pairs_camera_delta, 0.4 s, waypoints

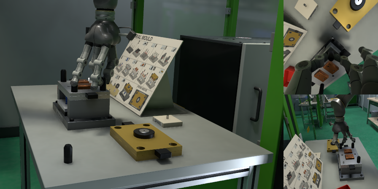R -120 -52 1073, -5 97 22, -44 18 -88, 14, tips 0 -19 176, 30 95 176, 0 19 178, -30 108 171. Camera 340, 5 -97 -22

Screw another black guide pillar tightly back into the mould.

position x=+2 y=+0 z=+0 rotation rx=+1.6 ry=-30.8 rz=-7.1 grip=+8 thumb thumb_x=+0 thumb_y=-4 thumb_z=+0 index index_x=+0 index_y=+0 index_z=+0 middle middle_x=+0 middle_y=+4 middle_z=+0 ring ring_x=+0 ring_y=+0 ring_z=-1
